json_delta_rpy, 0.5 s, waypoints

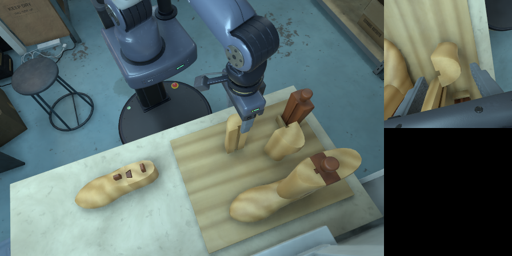R 514 91 187, 3 -1 -100, -99 15 -3, 70. Base. Camera 726 -116 708, -41 16 -90, 48 87 -7

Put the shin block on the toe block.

{"arm": {"position": {"x": -0.4, "y": -1.2, "z": -59.2}}, "base": {"forward": 0.0, "left": 0.1, "turn_left": 0.0}}
